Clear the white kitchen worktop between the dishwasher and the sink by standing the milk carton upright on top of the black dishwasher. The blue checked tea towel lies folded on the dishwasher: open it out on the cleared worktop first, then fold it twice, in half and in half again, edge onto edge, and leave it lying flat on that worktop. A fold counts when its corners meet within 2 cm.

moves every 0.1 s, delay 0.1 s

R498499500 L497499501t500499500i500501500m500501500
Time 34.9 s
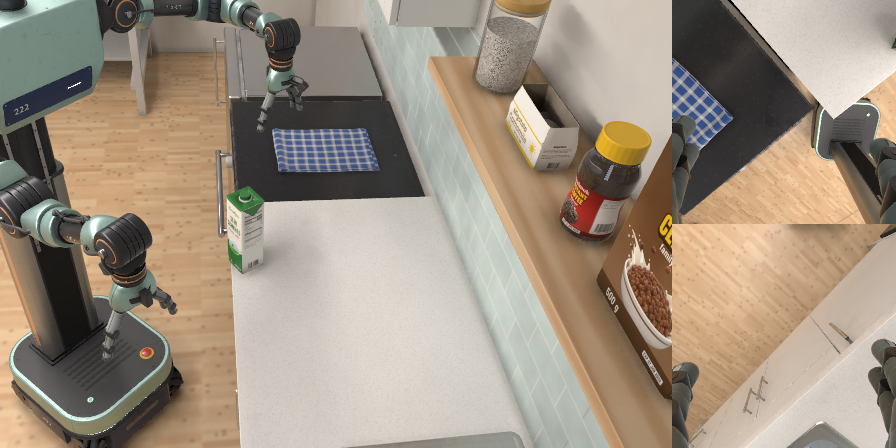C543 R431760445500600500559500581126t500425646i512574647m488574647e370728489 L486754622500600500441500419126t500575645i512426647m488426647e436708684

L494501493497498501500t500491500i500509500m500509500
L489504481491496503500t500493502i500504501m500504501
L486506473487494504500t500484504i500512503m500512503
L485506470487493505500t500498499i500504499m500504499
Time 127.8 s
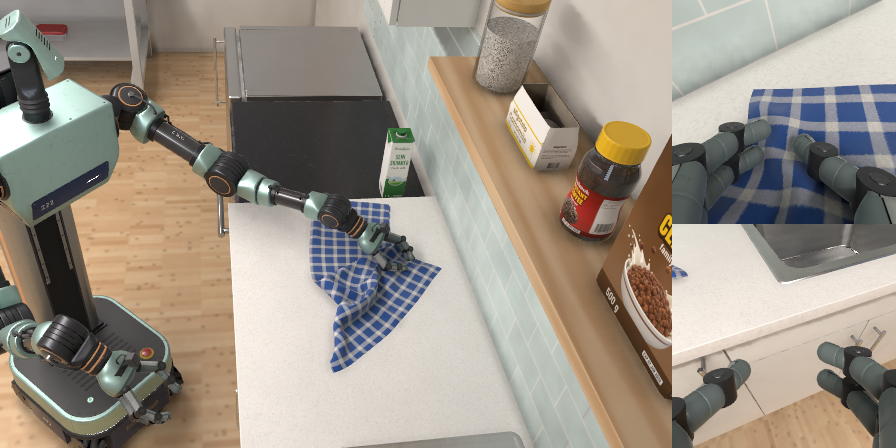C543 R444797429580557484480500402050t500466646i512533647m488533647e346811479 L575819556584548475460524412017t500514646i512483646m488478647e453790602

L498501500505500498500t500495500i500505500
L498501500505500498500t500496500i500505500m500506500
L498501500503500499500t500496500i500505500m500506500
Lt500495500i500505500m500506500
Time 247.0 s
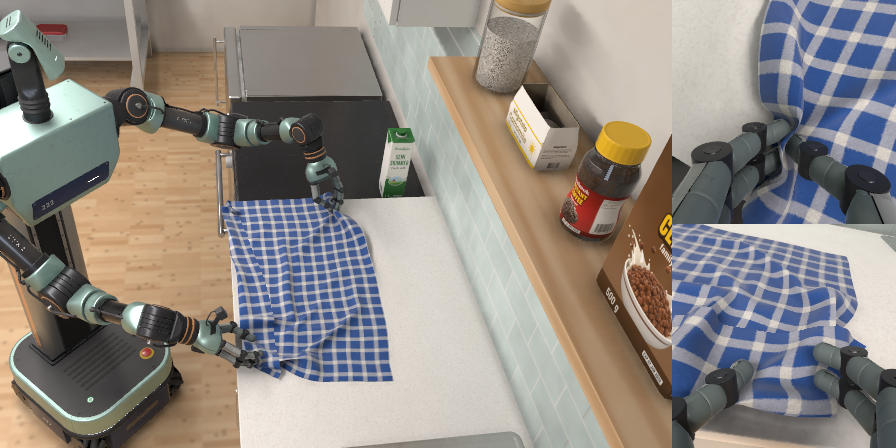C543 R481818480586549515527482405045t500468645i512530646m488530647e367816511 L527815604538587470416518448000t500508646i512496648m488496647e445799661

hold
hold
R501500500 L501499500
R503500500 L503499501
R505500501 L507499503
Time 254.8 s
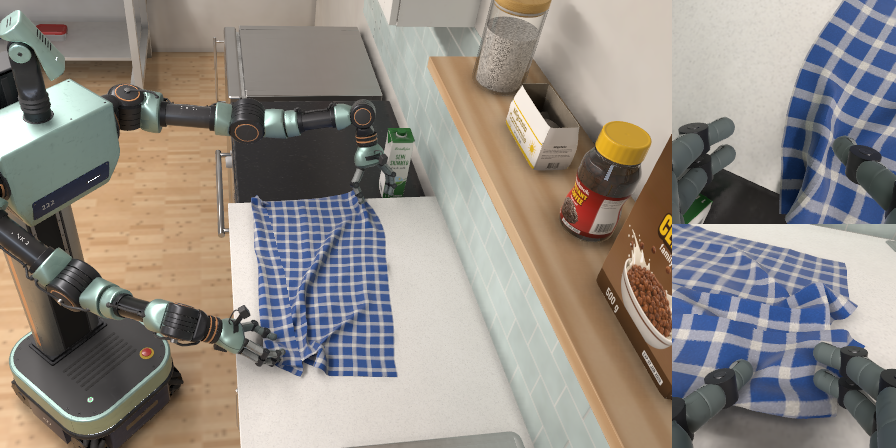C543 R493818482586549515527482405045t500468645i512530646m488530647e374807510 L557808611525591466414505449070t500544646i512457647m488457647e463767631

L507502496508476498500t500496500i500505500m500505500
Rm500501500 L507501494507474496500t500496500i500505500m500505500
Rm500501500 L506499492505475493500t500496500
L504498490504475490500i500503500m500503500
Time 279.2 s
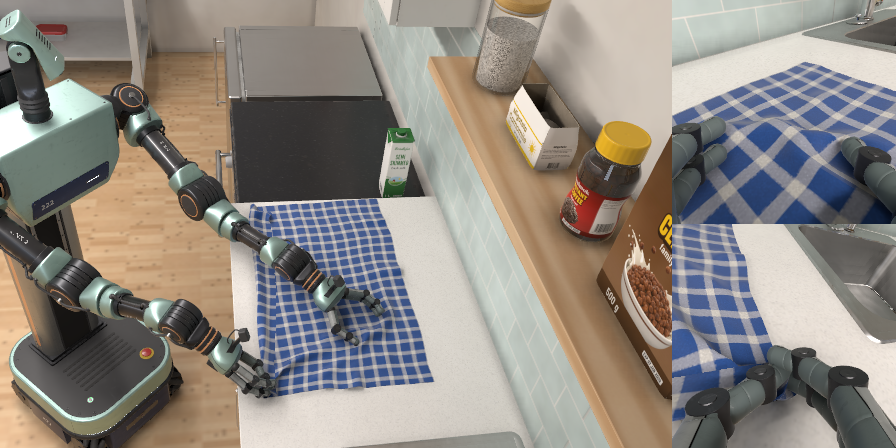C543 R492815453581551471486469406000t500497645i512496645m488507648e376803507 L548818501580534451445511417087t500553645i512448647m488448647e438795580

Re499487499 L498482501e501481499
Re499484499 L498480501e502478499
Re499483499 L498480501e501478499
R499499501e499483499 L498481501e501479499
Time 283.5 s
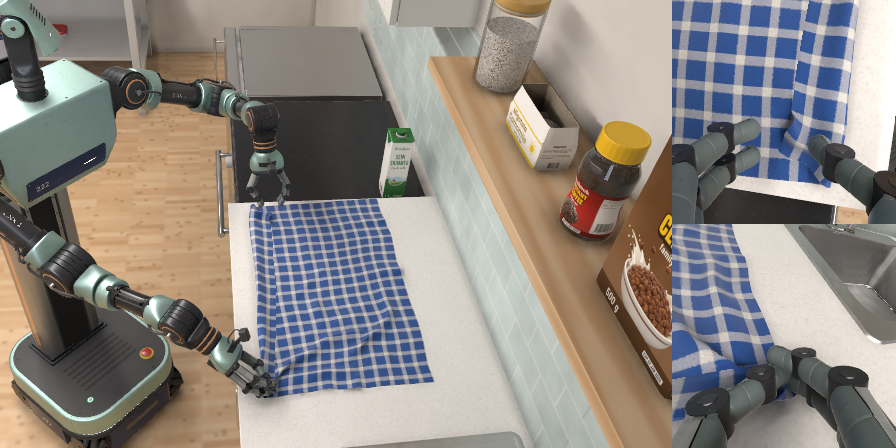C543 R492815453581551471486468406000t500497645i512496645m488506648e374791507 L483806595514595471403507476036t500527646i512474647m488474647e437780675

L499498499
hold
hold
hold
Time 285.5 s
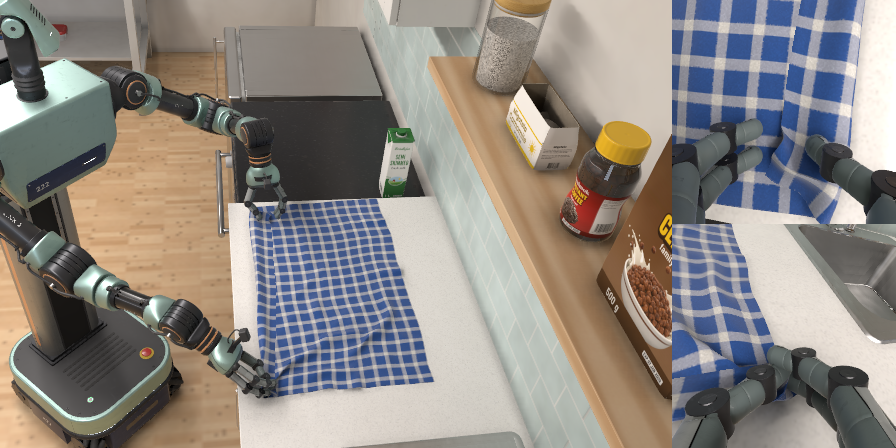C543 R492815453581551471486468406000t500497645i512496645m488506648e374791507 L482816591517595472403510476032t500525646i512476647m488476647e433792669

L498502500t500496500i500504500m500504500
L498500500500500499500t500495500i500505500m500505500
L497499500501500498500t500495500i500505500m500505500
L496499499501500498500t500495500i500505500m500505500
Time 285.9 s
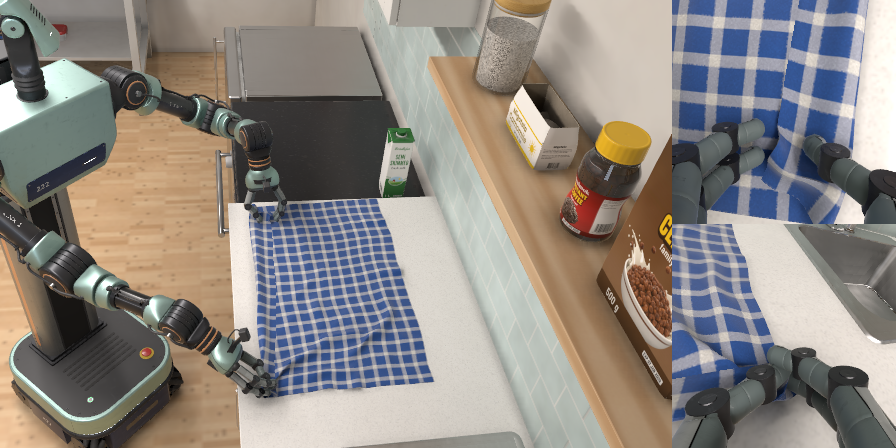C543 R492815453581551471486468406000t500497645i512496645m488506648e374791507 L482817591518594472403511476027t500522646i512478647m488478647e432793669

L495499499500500498500t500495500i500505500m500505500
L496499500500500497500t500495500i500505500m500505500
L496499500501500497500t500495500i500505500m500505500
L496499499501500496500t500495500i500505500m500505500
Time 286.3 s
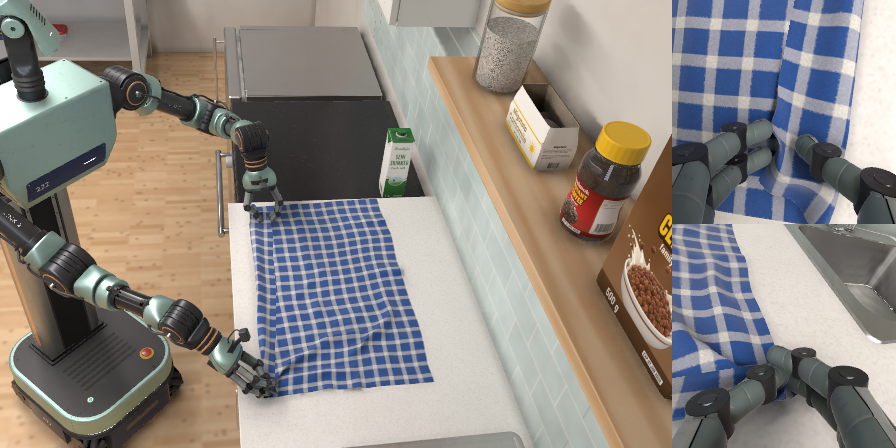C543 R492815453581551471486468406000t500497645i512496645m488506648e374791507 L480818591521594473404515476015t500516646i512484647m488484647e431793670

L496498499501500496500t500495500i500505500m500505500
L497498500501500497500t500495500i500505500m500506500
L498499500501500498500t500495500i500506500m500506500
L499500500t500495500i500506500m500506500
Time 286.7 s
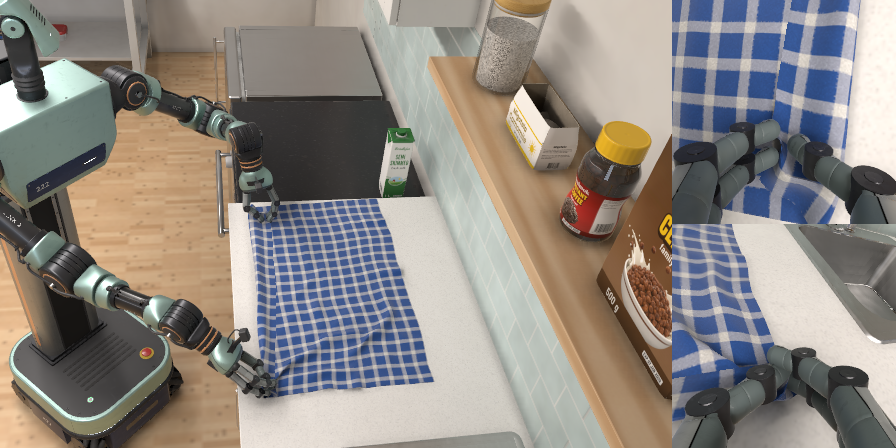C543 R492815453581551471486468406000t500497645i512496645m488506648e374791507 L480817590526593474405520477004t500511646i512490647m488490647e430795670

Lt500495500i500506500m500506500
L499498500t500495500i500506500m500506500
Li500503499m500504499
L498497500t500486493i500510495m500513494
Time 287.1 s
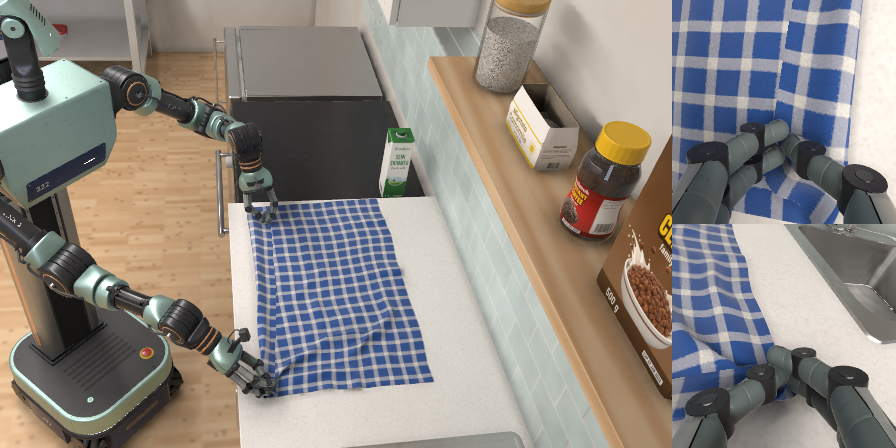C543 R492815453581551471486468406000t500497645i512496645m488506648e374791507 L480818590526593475405521477000t500507647i512496647m488494648e429795669

L498496500t500474484i500519489m500522488
L497494500t500467477i500525485m500529483
L497491500
L497489500t500471479
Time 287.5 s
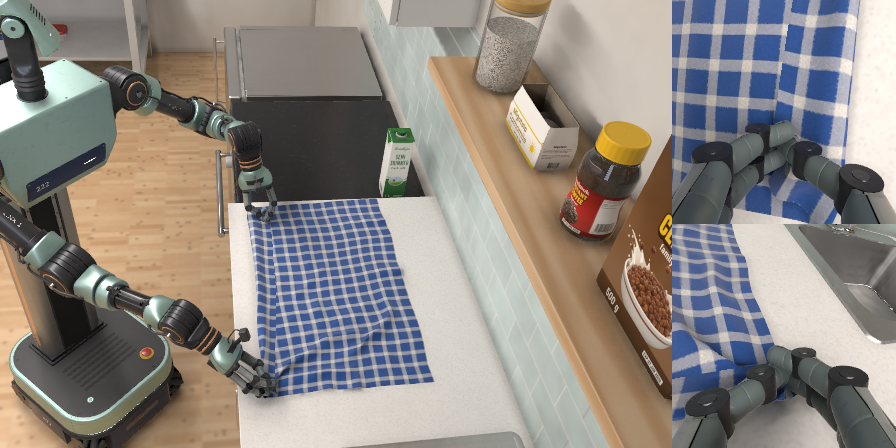C543 R492815453581551471486468406000t500497645i512496645m488506648e374791507 L479816590526593474405521477000t500503645i512500645m488496647e430795669

L496488500t500472480
L496489500i500519488
L496490500
hold
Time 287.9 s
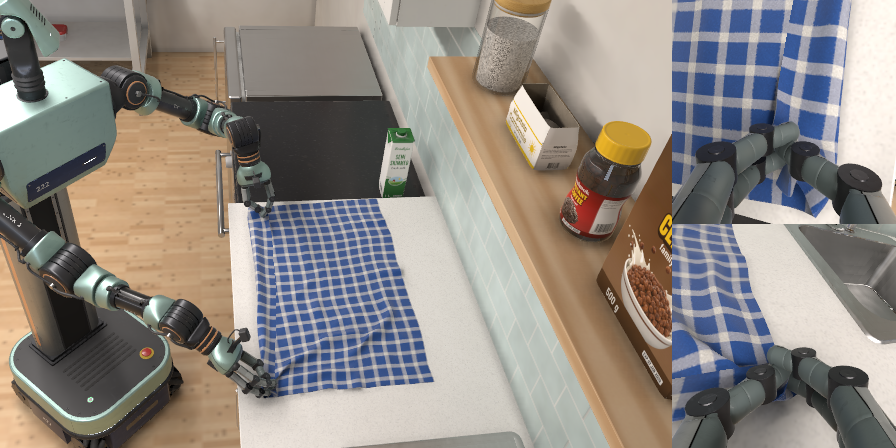C543 R492815453581551471486468406000t500497645i512496645m488506648e374791507 L478812590527593474405521477000t500501644i512503644m488497647e432793669

L498497501
hold
L499499500
hold
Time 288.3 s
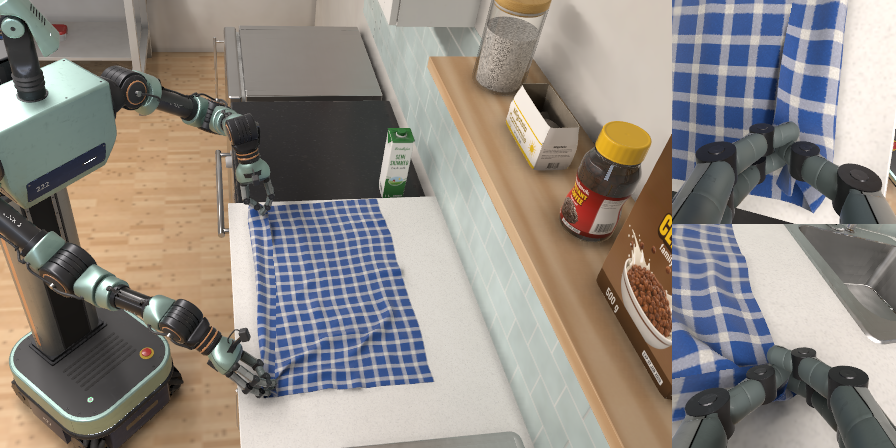C543 R492815453581551471486468406000t500497645i512496645m488506648e374791507 L478810590526593474405521477000t500501644i512503644m488497647e433792670

hold
hold
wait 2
R497497500500499499500 L495497501500501501500
R496494500500499498500 L492495501500502504500
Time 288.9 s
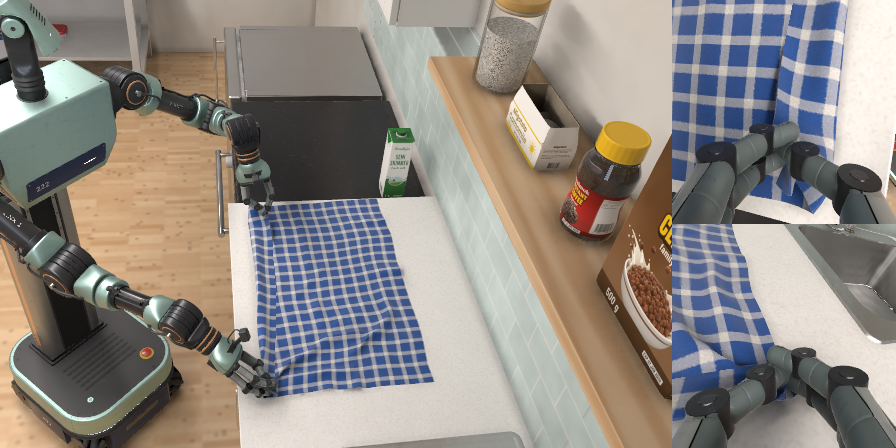C543 R492815453581551471486468406000t500497645i512496645m488506648e374791507 L478811590526593474405521477000t500501644i512503644m488497647e433792669

R494491500501498497500 L487492502499503508500
R492488500501496496500 L483490502499504510500
R490490500501496495500 L480491503499506510500
R489492500501496494500 L478494503499508510500
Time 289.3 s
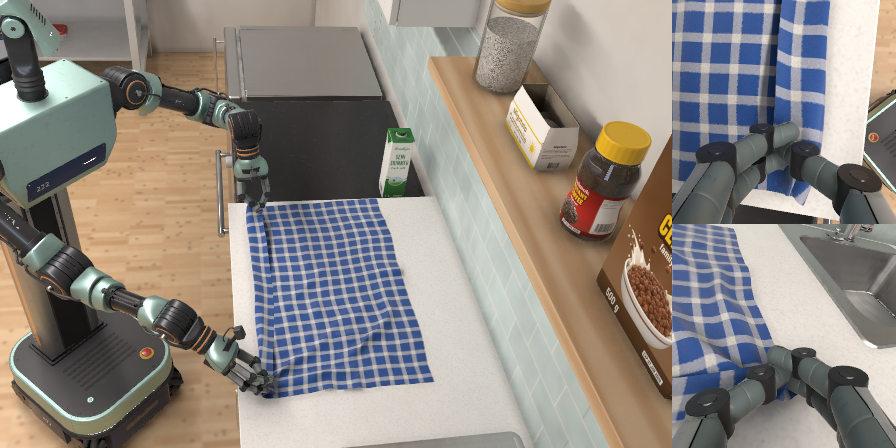C543 R490812454584548474488470405000t500497645i512496645m488506648e372794507 L473808591516595473402510481000t500501644i512503644m488497647e435787672

R489497501502495494500 L478500503501511506500
R488501501502495494500 L479505504502513503500
R487505500501496495500 L480508503502512502500
R488506500500497496500 L481510503501510501500
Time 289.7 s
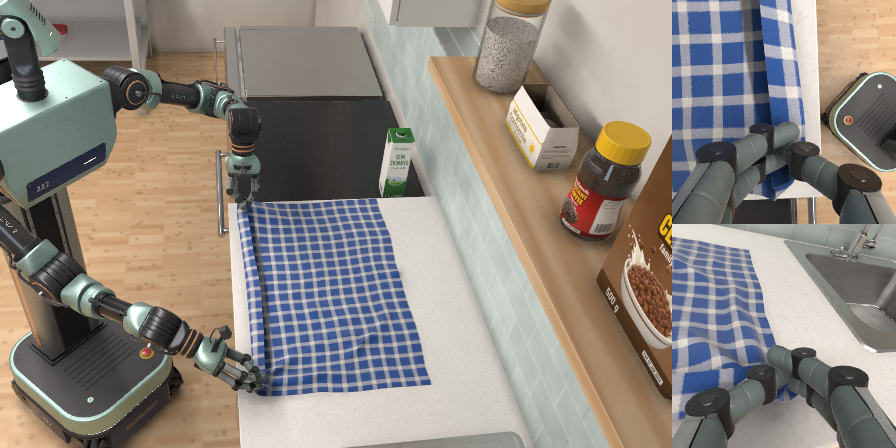C543 R486811454589541481492473404000t500497645i512496645m488506648e366800506 L464808592502596472400501496000t500501644i512503644m488497647e435781677

R490507500500498497500 L484511503501507500500
R491507501 L488511503
R493506501 L492508502500501500500
R496504500 L495505502
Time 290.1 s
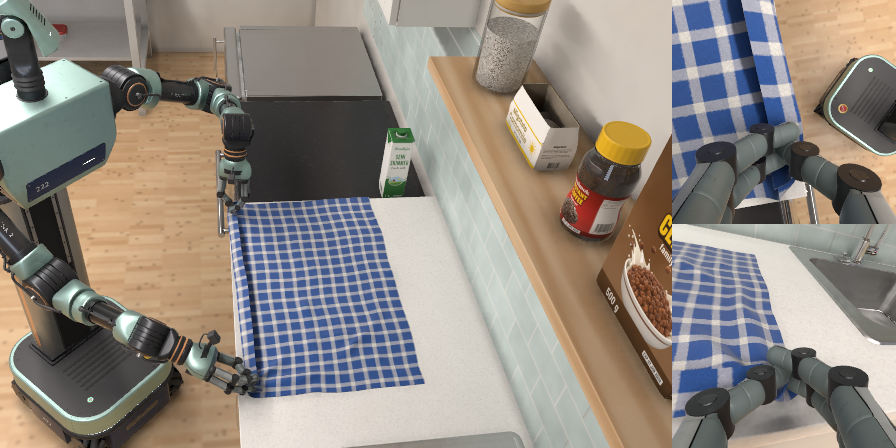C543 R482814455591538484494473404000t500497645i512496645m488506648e362804507 L457813593498597474400500507000t500501644i512503644m488497647e433780680

hold
L498500501
hold
hold
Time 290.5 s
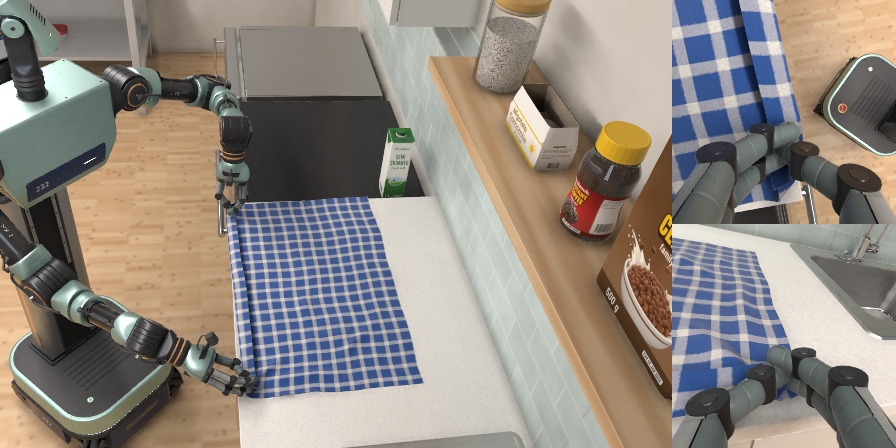C543 R481815455591537484494473404000t500497645i512496645m488506648e361804507 L456815593498596474400500507000t500501644i512503644m488497647e432778681

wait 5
Rm500472484 Lm500526485
Rt500523485i500487491m500478488 Lt500480486i500512492m500520489
Rt500507495i500502498m500492495 Lt500495496i500499499m500506496
Rt500494499i500513501m500503498 Lt500508501i500488502m500495499
Rt500491500i500513502m500504499 Lt500511501i500488502m500493499
R498499500t500490501m500505499 Lt500512502i500490502m500492500
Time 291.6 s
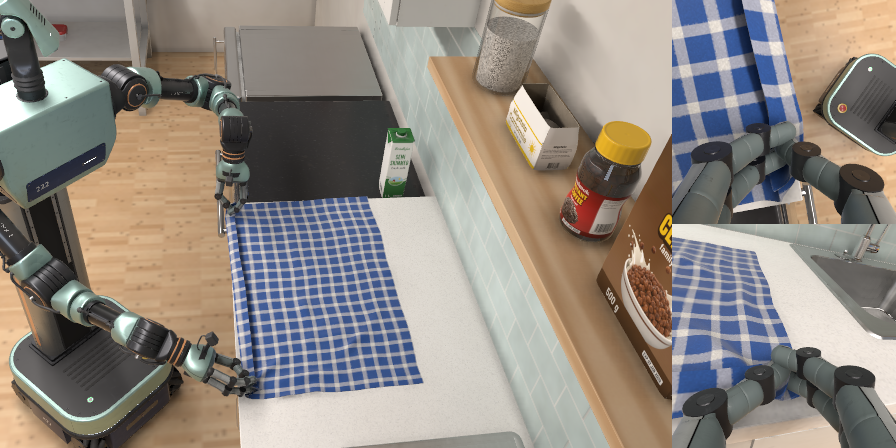C543 R481816455591538484494473404000t500496644i512500645m488507647e361804507 L456815593498596474400500507000t500502643i512499644m488496646e432778681

R498499500 Lt500511502m500494500
Rt500498500m500501500 Lt500503501m500498501
Rt500498500i500504500m500503500 Lt500502500i500496500m500498500
Rm500502501 L498498500
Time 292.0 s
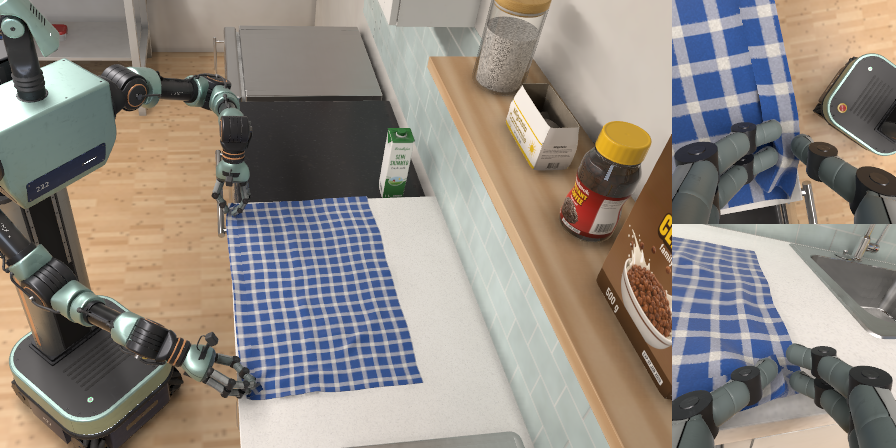C543 R481816455591538484494473404007t500486645i512510647m488512646e361805507 L456815593498597474400500507008t500514645i512490646m488488646e432778681

Rt500497501i500505500m500504501 Lt500503500i500495500m500497500
Rt500497500i500504500m500504500 Lm500497500
Rm500503500 Lm500497500
Ri500502500 L498499501
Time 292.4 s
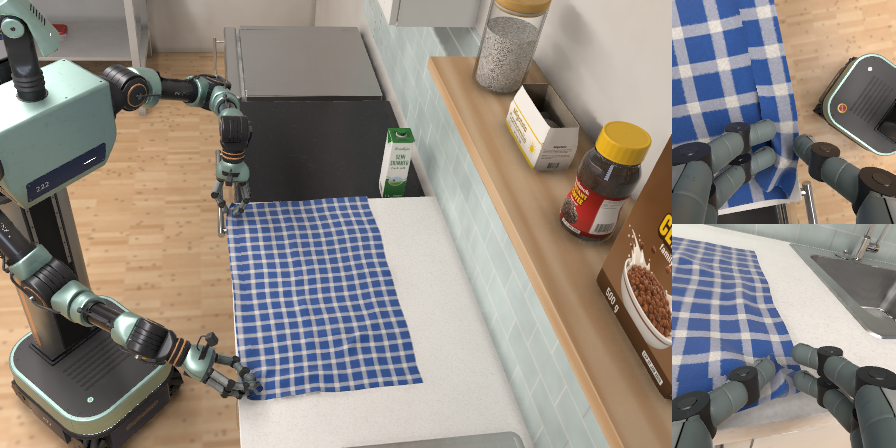C543 R481816455591538484494473404013t500484646i512515647m488515647e361805507 L456815593498597474400500507014t500516645i512485646m488486647e432778681

Rt500497500i500503500m500503500 Lt500503500i500497500m500496500
Rt500497500i500503500m500503500 Lm500497500
Ri500503500 L498498500
hold
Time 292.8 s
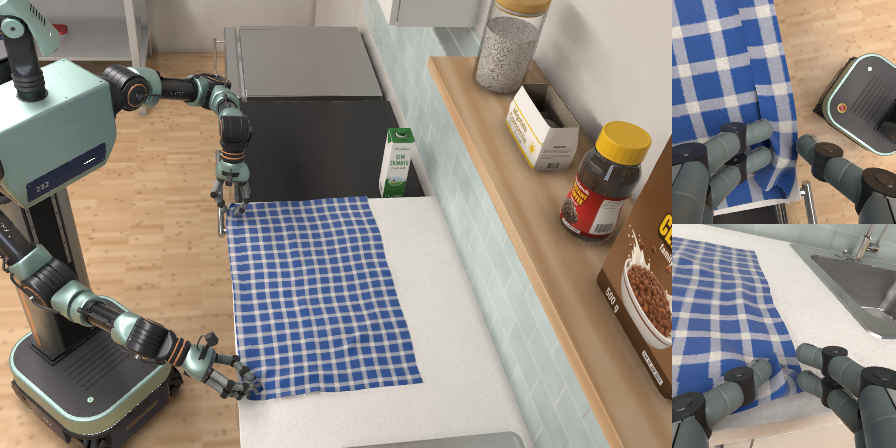C543 R481816455591538484494473404019t500481645i512518647m488518647e361805507 L456815593498597474400500507019t500519646i512483646m488482646e432778681

Rt500498500i500503500m500502500 Lt500502500i500498500m500498500
Rt500498500i500502500m500502500
hold
L498498501
Rt500496500i500503500m500504500 Lt500502500i500497500m500498500
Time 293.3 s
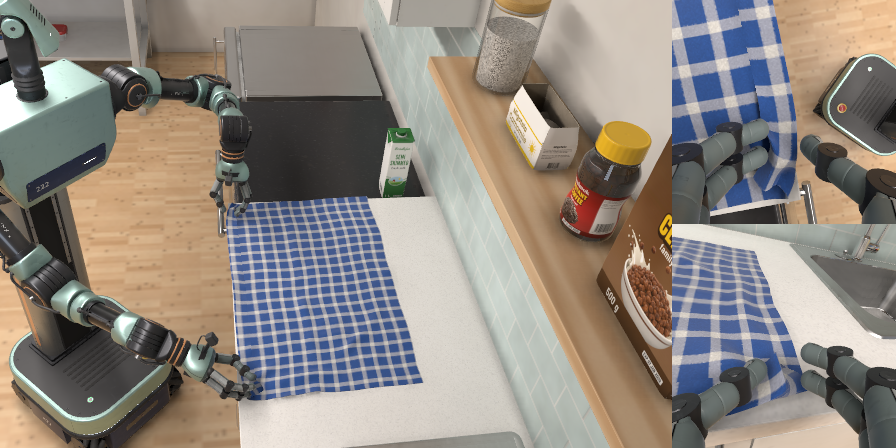C543 R481816455591538484494473404025t500478645i512521647m488521647e361805507 L456815593498597474400500507024t500521646i512480646m488480646e432778681

R498496500i500504500 L498496500
R498492499i500503500 L498492500t500503500i500497500m500497500
R497486499t500495500i500506500m500505500 L498487501t500503500i500497500m500497500
R496481498t500497500i500503500m500503500 L498482501t500503500i500497500m500497500
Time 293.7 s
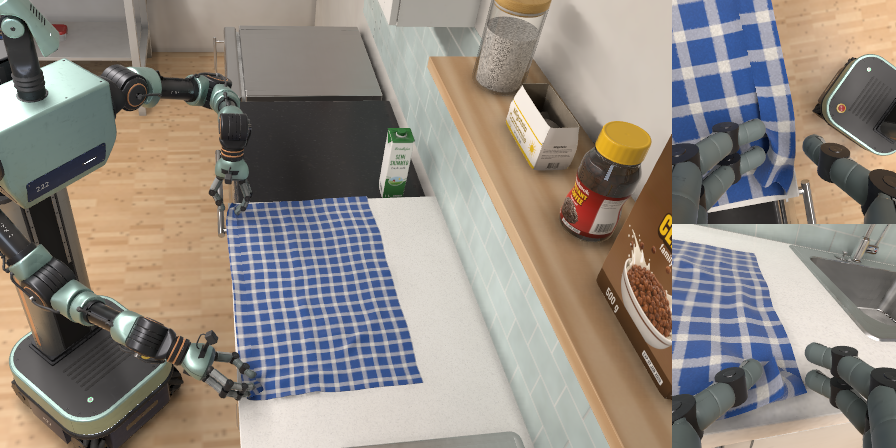C543 R481814455591538484494473404032t500475645i512524647m488524647e361805507 L456812593498597474400500507029t500523646i512478646m488478647e433777681

R495478499t500495500i500505500m500505500 L497479500
R495479499 L497480500
R496483498 L498484501m500499500
R498489499 L499490501
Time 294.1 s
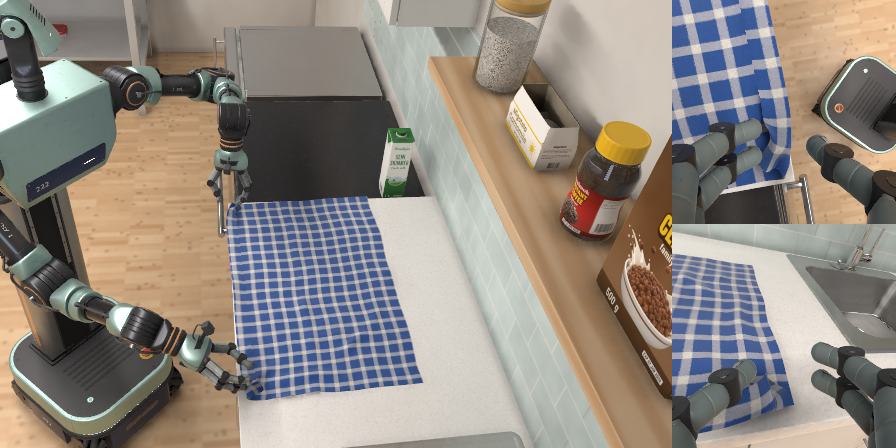C543 R479805454591538484494473404042t500470645i512529647m488529647e361804506 L455804593498597474400500507033t500526646i512475646m488476647e436772681

R498494500 L499494501
hold
hold
hold
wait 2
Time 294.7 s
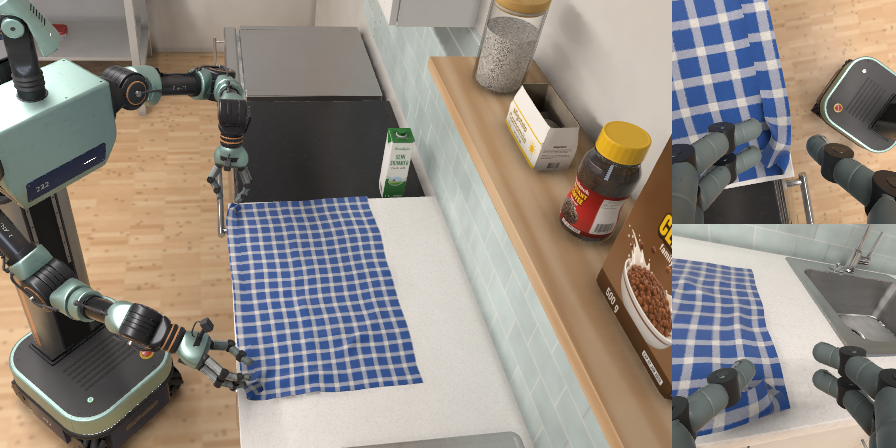C543 R479803454591538484494473404043t500469645i512530647m488530647e362803506 L455802593498597474400500507034t500526646i512475646m488475647e437770681

R498499499
L498499500
hold
hold
R499498500
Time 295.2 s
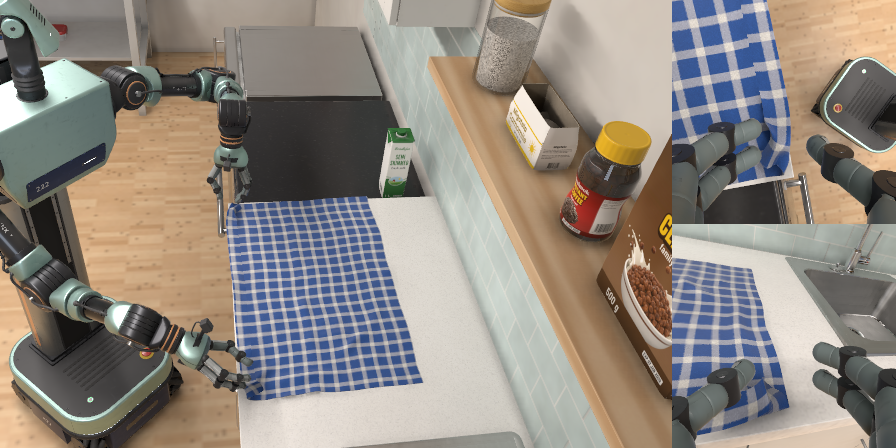C543 R479803454591538484494473404043t500469645i512530647m488530647e362804506 L455802593498597474400500507034t500526646i512475646m488475647e437771681

Rt500499500i500501500m500501500 L499499501t500503500i500497500m500497500
R499499501501499500500 L505499498498498500500t500512500i500488500m500488500
R500500503501499501500t500498500i500502500m500502500 L514499494496495499500t500503500i500497500m500497500
R503501505501499502500 L526498489493490499500t500508500i500492500m500492500
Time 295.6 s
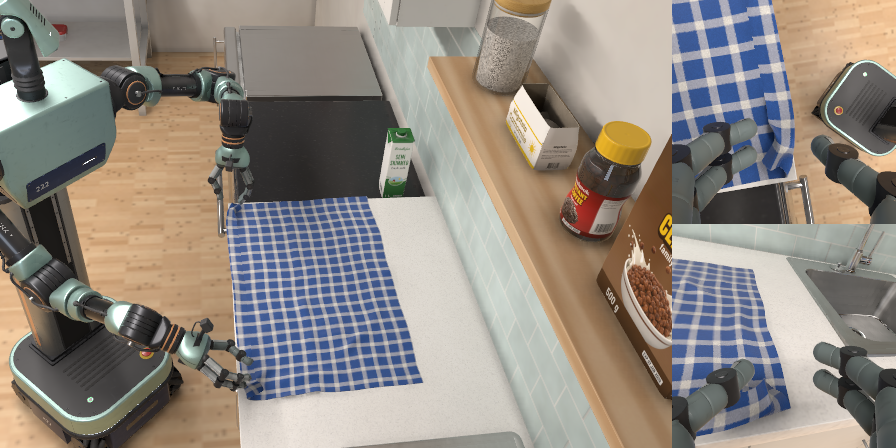C543 R479803454591538485495474404045t500468645i512530647m488530647e362803505 L457802592499596472400500505046t500532646i512469647m488469647e437772681

R505501507501499502500i500502500m500502500 L538498484490485499500t500503500i500497500m500497500
R505501508502499502500t500499500 L544498480488483498500t500511500i500489500m500489500
R505501509502498503500t500498500m500502500 L547498477488482497500t500518500i500482500m500482500
R505501510502498503500i500501500m500501500 L547499474490482497500t500520500i500480500m500480500
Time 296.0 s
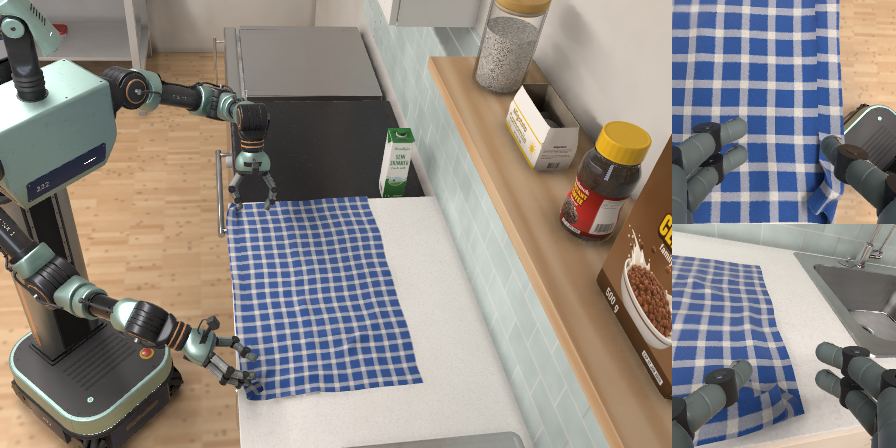C543 R482804457590542488498476403048t500467645i512532647m488532647e364802506 L475802584508591458401500483060t500539646i512462647m488462647e437782673

R505502510502498503500i500502500m500502500 L544501471493481498500i500485500
R505502509502498503500 L542503467497481499500
R505501508502499502500t500498500i500502500 L540503464499481499500
R505502509502499502500m500501500 L539503462500480499500
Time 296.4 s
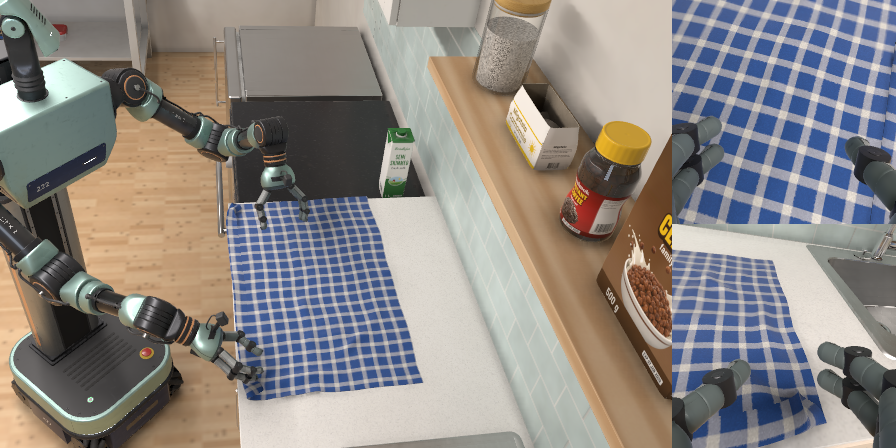C543 R485805462588546491501479402051t500466645i512533647m488534647e367800507 L496803570521586454410499456094t500556646i512445647m488445647e439799648

R504502509502498503500i500502500m500502500 L539504464501480498500m500499500
R504501510502498503500 L539504464501480498500
R505500510502498503500t500499500m500502500 L539503464500478497500
R506501510502498503500i500501500 L538503465500476494500
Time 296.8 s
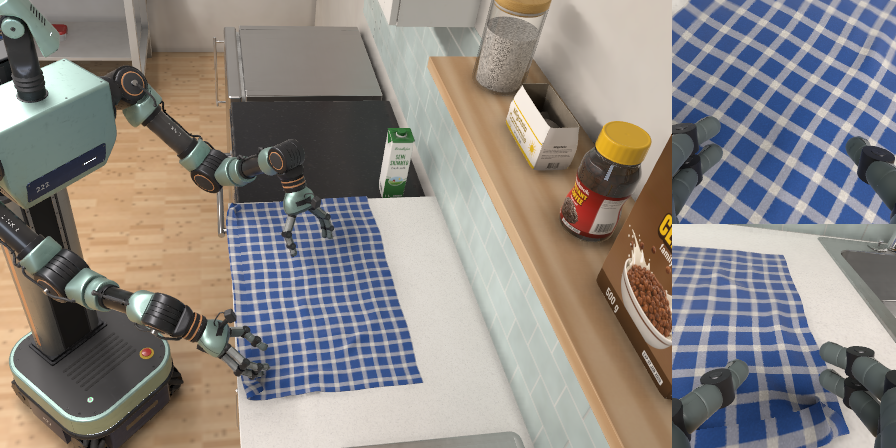C543 R487807466587550495505482402054t500464645i512535647m488535647e369797508 L514806554534587463427499432095t500557646i512444647m488444647e440801616

R505502510502499503500t500499500 L536504466501475492500
R503506508502499502500 L531506470501477492500
R503510506502499501500 L527508474500480493500
R502514504501499501500 L518513483500486494500
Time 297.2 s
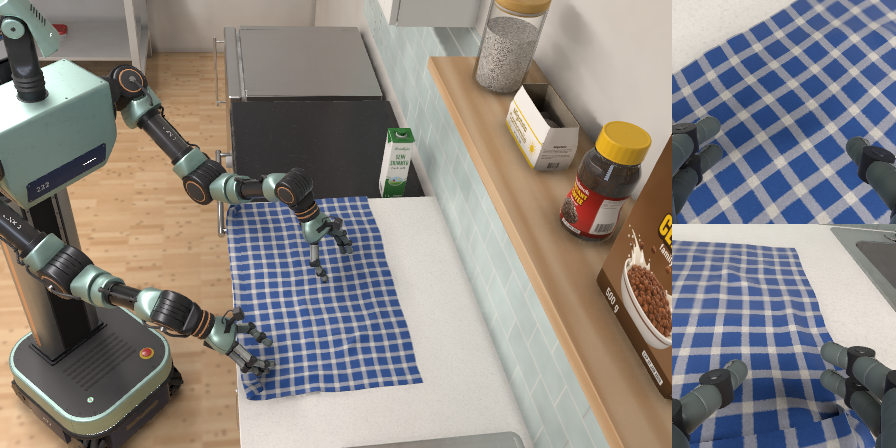C543 R490810470585553498507485401055t500463645i512536647m488536647e372795509 L529809540551583479455505411095t500557646i512444647m488444647e439793595

R500516503 L509517491500492496500
R499514502 L503516498500496497500
R498511501 L500512500
R498507500 L499508501
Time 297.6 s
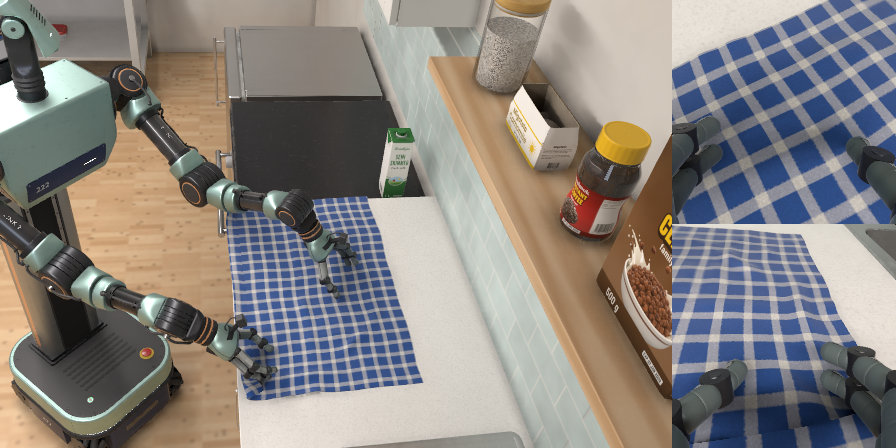C543 R491816471584554499508486401055t500463645i512536647m488536647e372795509 L534816536557581485465507406095t500557646i512444647m488444647e438791590

R498504500 L499504501
R499501500
L499500500
hold
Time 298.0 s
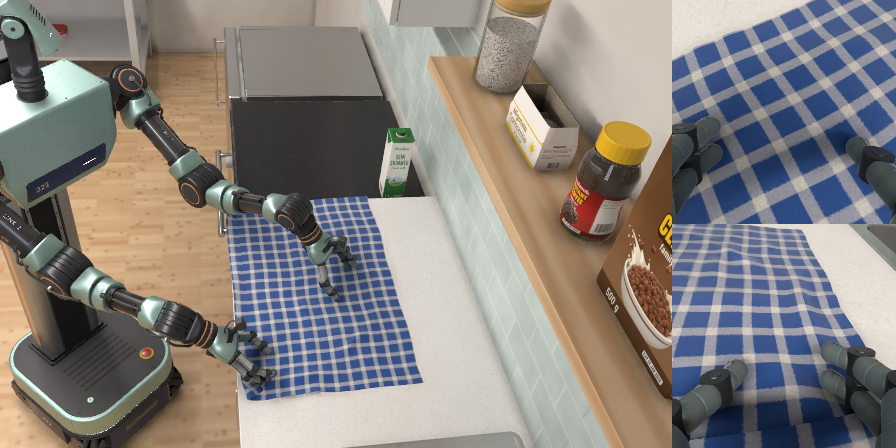C543 R490818470584554499508486401055t500463645i512536647m488536647e371795509 L534818536557580485466507406095t500557646i512444647m488444647e437792590

hold
R500499501 L501499501
R502499501 L503499501
R506499501t500499501 L506499501
R508499501 L508499501
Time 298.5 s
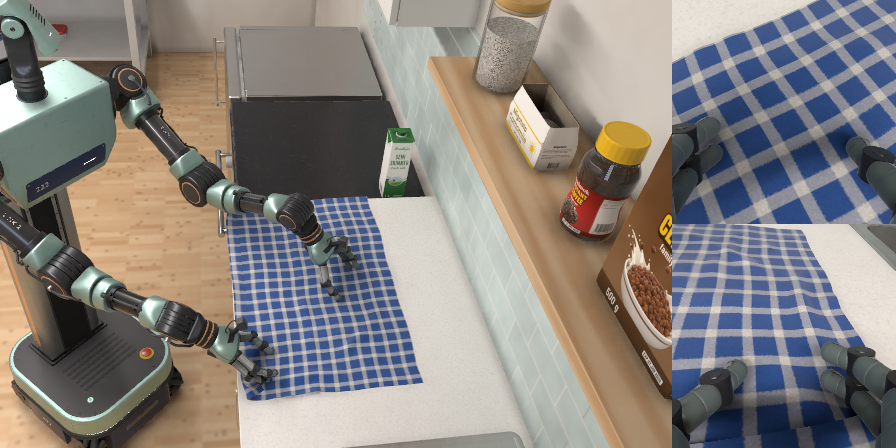C543 R491818470584554499508486401055t500463645i512536647m488536647e372795509 L535818537557580485465507406096t500557646i512444647m488444647e438791590

R509499501 L509499501
R509500501500501499500t500499500 L509499501
R509500501 L510499501
R509500501 L510499501
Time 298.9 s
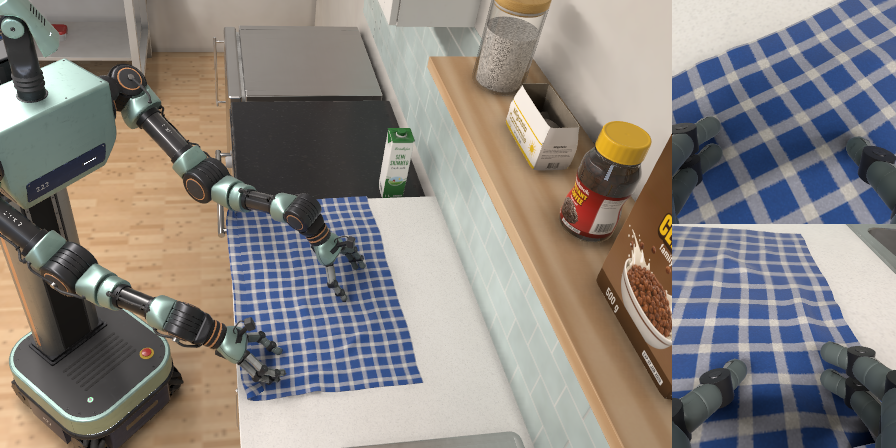C543 R496818471585553499507486401056t500463646i512536647m488536647e375791508 L539818537557580485465507406096t500557646i512444647m488444647e440787590

R509499500 L510499500500500500500
R508499500 L509499500
R506499501500501499500 L506499501
R503499501 L503499501
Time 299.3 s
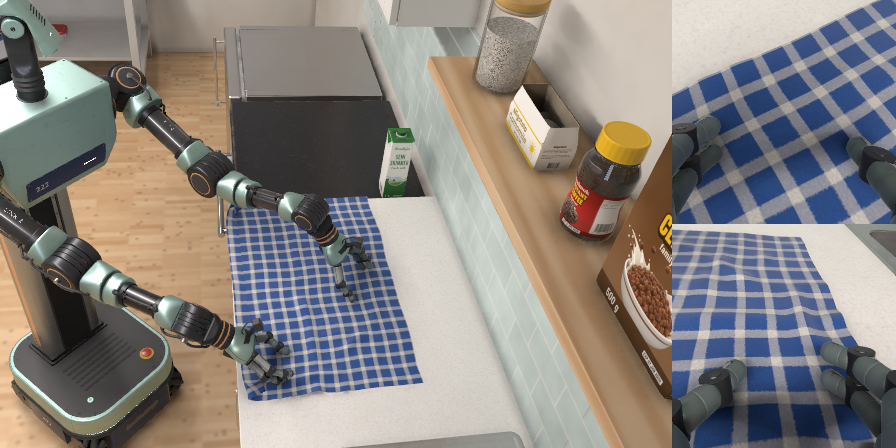C543 R500818470585553499507486401056t500462646i512536647m488536647e378784506 L544818537557581485465507406096t500557646i512444647m488444647e444782589

R500499501
hold
hold
R497498500 L498498500500500499500
